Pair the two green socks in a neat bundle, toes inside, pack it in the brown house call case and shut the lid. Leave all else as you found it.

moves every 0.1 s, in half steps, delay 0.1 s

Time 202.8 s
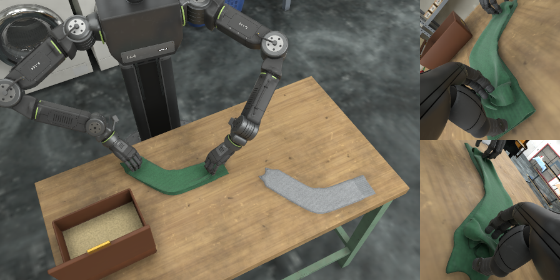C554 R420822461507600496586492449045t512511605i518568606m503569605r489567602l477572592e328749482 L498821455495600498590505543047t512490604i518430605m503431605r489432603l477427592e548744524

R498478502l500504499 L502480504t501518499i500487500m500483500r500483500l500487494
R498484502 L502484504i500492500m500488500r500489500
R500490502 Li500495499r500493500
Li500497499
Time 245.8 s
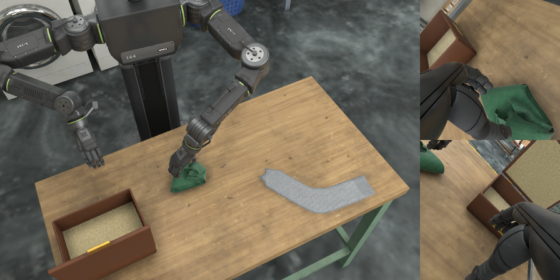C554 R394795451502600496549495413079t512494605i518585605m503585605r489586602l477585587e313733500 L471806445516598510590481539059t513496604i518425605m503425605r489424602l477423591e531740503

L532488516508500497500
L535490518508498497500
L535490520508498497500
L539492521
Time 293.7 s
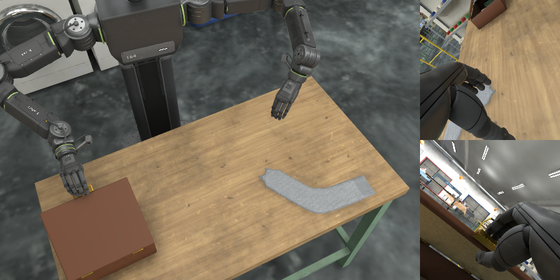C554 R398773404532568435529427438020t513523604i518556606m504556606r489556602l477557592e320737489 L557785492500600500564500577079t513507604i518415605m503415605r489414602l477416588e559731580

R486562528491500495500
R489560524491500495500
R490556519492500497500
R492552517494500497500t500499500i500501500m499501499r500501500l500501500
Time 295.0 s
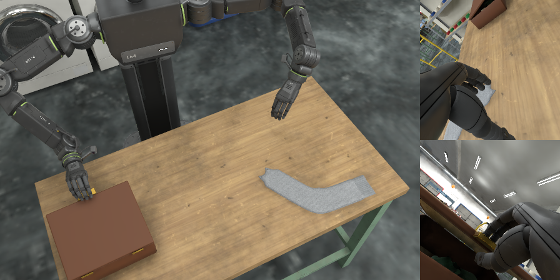C554 R395793411535560428526420446023t513522604i518557606m504557606r489557602l477559592e321745490 L557785492500600500564500577079t513507604i518415605m503415605r489414602l477416588e559731580

R497532506496500499500
R497534504496500497500t500499500i500501500r500501500
R499532504
R501530504m500501500l500501500
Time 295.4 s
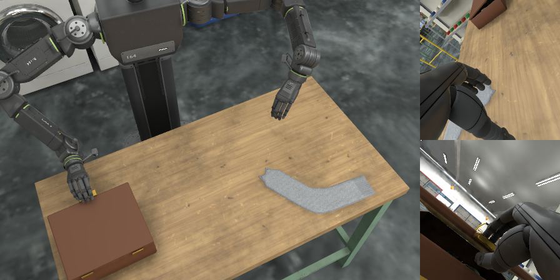C554 R395797411536558427525419447023t513522604i518557606m504557606r489557602l477559592e322748489 L557785492500600500564500577079t513507604i518415605m503415605r489414602l477416588e559731580

R498524502
R498522502
R500520500
R500516500
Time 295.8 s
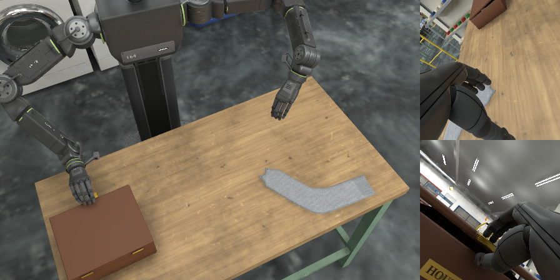C554 R395802412536558427525418448024t513521604i518558606m504558606r489558602l477560592e324750488 L557785492500600500564500577079t513507604i518415605m503415605r489414602l477416588e559731580

R500512500
hold
R498506502
R498506502
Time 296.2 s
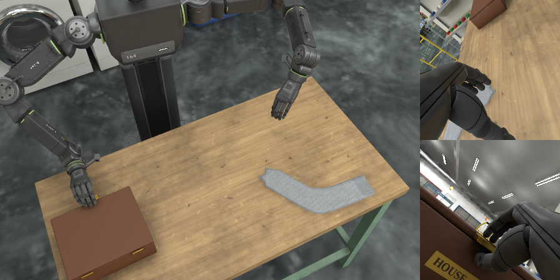C554 R395805411536558427525418448024t513521604i518558606m504558606r489558602l477560592e325752487 L557785492500600500564500577079t513507604i518415605m503415605r489414602l477416588e559731580

Re503496494
hold
Rm500498499
Ri500498499
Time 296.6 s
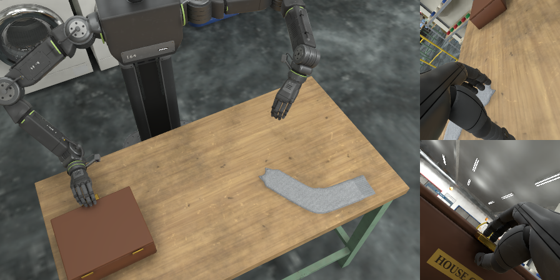C554 R395805412536558427525418448026t513521604i518559606m504560606r489558602l477560592e325752487 L557785493500600500564500577079t513507604i518415605m503415605r489414602l477416588e559731580

Rm499497499
Ri500497499
Rm500496499
Rt500496500i500501500m500500499r500504500l500504500
R496500502t500493500i500505500m500504499r500507500l500506500
R495496507t500497500i500502500m500501499r500503500l500503500
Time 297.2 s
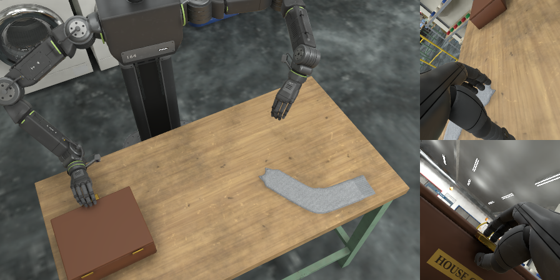C554 R395805412536558427525418448027t513520604i518559605m503560605r489559602l477561592e325751487 L557785492500600500564500577079t513507604i518415605m503415605r489414602l477416588e559731580

R492494515t500494500i500507500m500507500r500506500l500506500
R487490528t500497500i500503500m500503501r500502500l500502500
R479490543504500501500t500492500i500507500m500508501r500507500l500507499
R473486556509500505500t500498500i500501500m500502500r500502500l500502500
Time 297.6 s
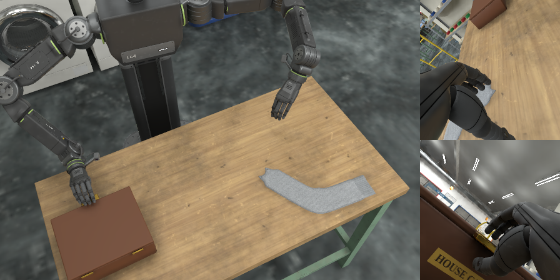C554 R394805414536558427525419447039t512514604i518566605m503566605r489566602l477568592e324750488 L557785492500600500564500577079t513507604i518415605m503415605r489414602l477416588e559731580

R476474562515500508500t500494500i500506500m500506500r500506500l500506500
R483458559519500510500t500498500i500502500m500502500r500502500l500501500
R493442551526500513500t500493500i500507500m500507500r500507500l500504499
R501436542530500514500t500498500i500502500m500502500r500502500l500501500
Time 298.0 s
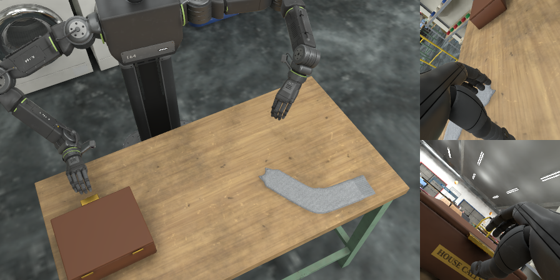C554 R390801424533565431527424441050t512508604i518571605m503571605r489571602l477573592e318744495 L556785492500600500564500577079t513507604i518415605m503415605r489414602l477416588e559731580

R509434535532498516500t500493500i500506500m500506500r500506500l500506498
R514436528532498516500t500497500i500502500m500502500r500502500l500503499
R517440522530498514500t500493500i500507500m500507500r500507500l500506498
R518450516526498511500t500489499i500509500m500511500r500511500l499509496
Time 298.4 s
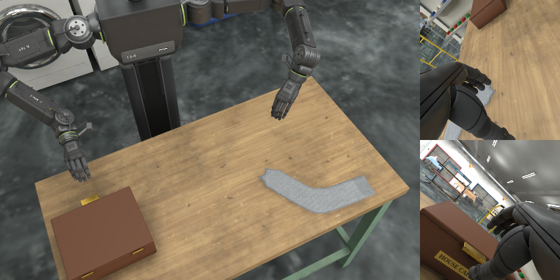C554 R391791430526579445534439428061t512502605i518576605m503576605r489577602l477577591e313735502 L557785492500600500564500577079t513507604i518415605m503415605r489414602l477416588e559731580

R513468510517498508500t501485497i500515497m500515498r500513498l499512493
R507484505t501484494i500516494m501517495r500515495l499513491
Rt501484491i500517490m501517491r501514493l499514489
Rt497484490i500516489m500516489r500518489l499513489
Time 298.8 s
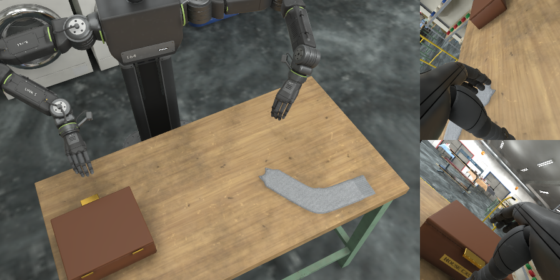C554 R393784433522587455538450422081t513487602i518592603m503592603r489591600l476590584e312732504 L557785492500600500564500577079t513507604i518415605m503415605r489414602l477416588e559731580

Rt499487490i500513490m500512491r500512492l498510490
Rt500492493m500508494r500509493l498506493
hold
Rm500501499
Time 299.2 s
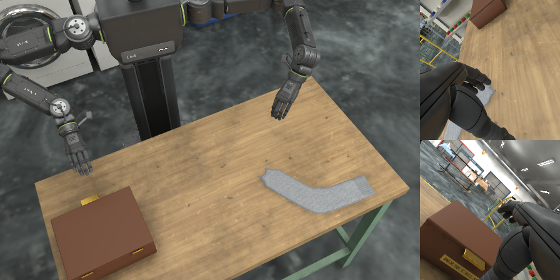C554 R393784433522587455538450422081t512470590i518609591m503609592r489608590l474604571e312732504 L557785492500600500564500577079t513507604i518415605m503415605r489414602l477416588e559731580

Rr500501499
hold
hold
hold
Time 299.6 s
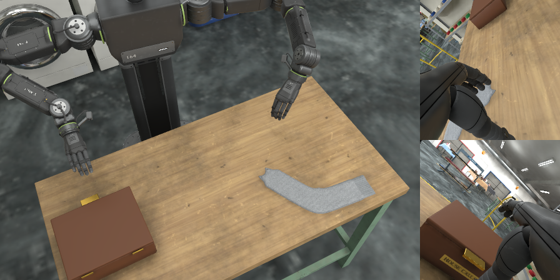C554 R393784432522587455538450422081t512469589i518610590m503610591r489611588l474605570e312732504 L557785492500600500564500577079t513507604i518415605m503415605r489414602l477416588e559731580

hold
hold
hold
hold
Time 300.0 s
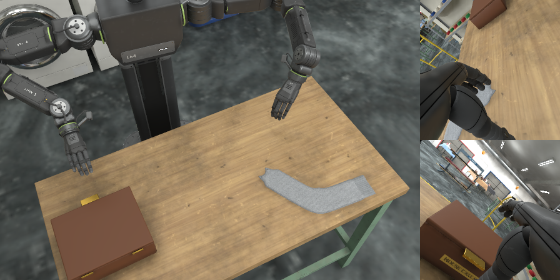C554 R393784432522587455538450422081t512469589i518610590m503610591r489611588l474605570e312732504 L557785492500600500564500577079t513507604i518415605m503415605r489414602l477416588e559731580

hold
hold
hold
hold
hold
hold
hold
hold
hold
R500500502
done
